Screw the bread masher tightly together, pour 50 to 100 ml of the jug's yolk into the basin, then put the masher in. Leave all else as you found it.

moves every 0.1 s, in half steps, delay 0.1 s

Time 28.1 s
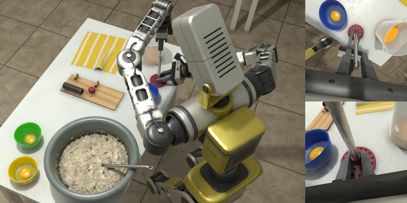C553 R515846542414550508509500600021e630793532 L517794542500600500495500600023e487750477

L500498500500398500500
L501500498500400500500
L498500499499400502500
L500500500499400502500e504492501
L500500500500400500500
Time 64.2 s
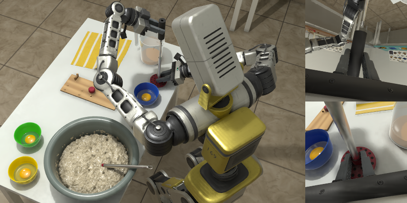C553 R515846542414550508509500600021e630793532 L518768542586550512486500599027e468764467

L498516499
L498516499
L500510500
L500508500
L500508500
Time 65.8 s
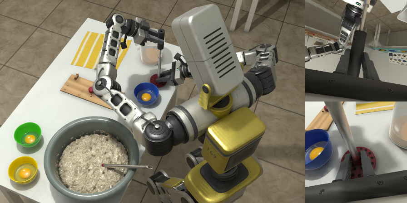C553 R515846542414550508509500600021e630793532 L518784542586550512486500599027e466772465

L500552500
L500542500
L500534500
L500526500
L500520500
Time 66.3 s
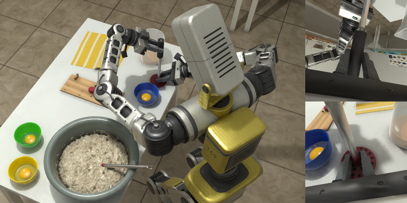C553 R515846542414550508509500600021e630793532 L518795542586550512486500599027e467778464

L500512500
hold
hold
L499502502500500500521
hold
hold
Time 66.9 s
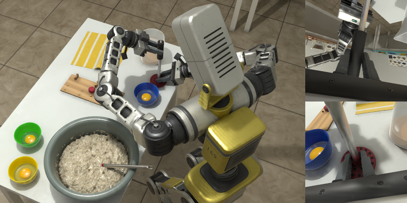C553 R515846542414550508509500600021e630793532 L518798542586550512486500599035e467780464

hold
L489492498
L466478494
L448476492496496505500
L444484491490492515500
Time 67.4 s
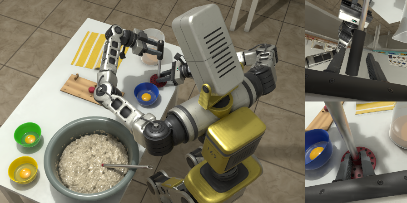C553 R515846542414550508509500600021e630793532 L516797542586550512486500599048e466779463

L441500489486488522500
L435514486483484525500
L427526484482482527500e473478476
L419532480483482525500e471478478
L413536478482480524500e474482478
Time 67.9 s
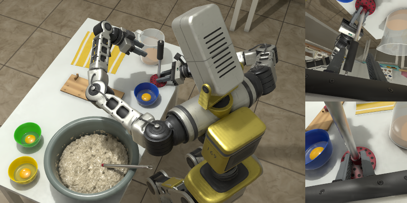C553 R515846542414550508509500600021e630793532 L497797538573567515473509596048e460772459

L410538478482480524500e478484476
L410538478483480525500
L410540475483478525500
L412540477485478524500
L415540476485478524500
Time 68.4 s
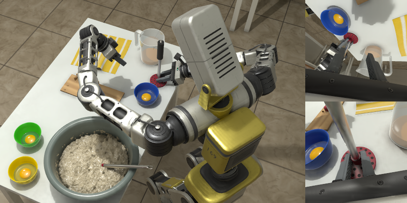C553 R515846542414550508509500600021e630793532 L473808532552584515452515587048e454769453

L420540479483478525500
L425540480485478527500
L432542481486478525500
L438544480486478525500
L445548484486478525500e502500501
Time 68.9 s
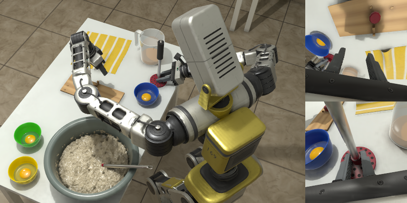C553 R515846542414550508509500600021e630793532 L453818527530595511434513574048e452768450

L455550488486478525500e506502505
L467550490486478525500e509508511
L477552493489480525500e509514511
L487540497493486518500e508510509
L496518499496494507500
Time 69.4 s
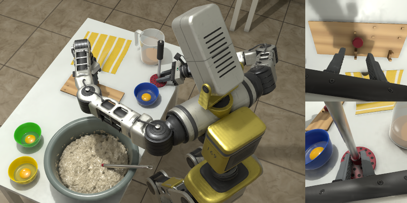C553 R515846542414550508509500600021e630793532 L440833523504600502417502556048e453770452

hold
L502500501
hold
hold
L503520497
L502540494
